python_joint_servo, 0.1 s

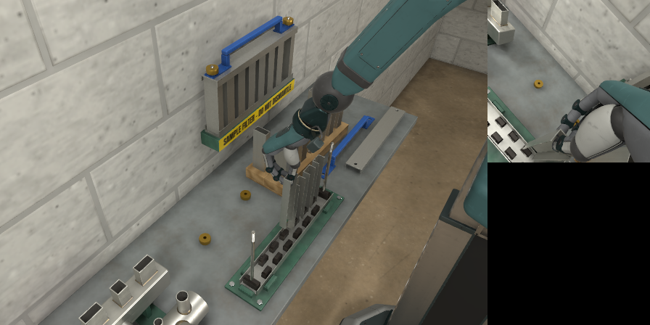R joints 74 26 124 5 8, 210 -439 208, 2 22 -98, 17 -96 -21, 0, tips 15 35 125, 21 48 120, 4 45 115. Torso joints 803. Base. Camera 786 -130 844, -60 -44 -67, -59 81 0
arm.servo_j([1.285, 0.461, 2.158, 0.088, 0.142])
arm.gripper.move(0.000)
arm.move_thumb(0.015, 0.035, 0.125)
arm.move_index(0.021, 0.048, 0.120)
arm.move_middle(0.004, 0.045, 0.115)
torso.move(0.803)
base.move(0.000, 0.000, 0.000)

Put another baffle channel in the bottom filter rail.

arm.servo_j([1.285, 0.507, 2.160, 0.038, 0.142])
arm.move_thumb(0.017, 0.053, 0.118)
arm.move_index(0.020, 0.044, 0.119)
arm.move_middle(0.005, 0.041, 0.113)
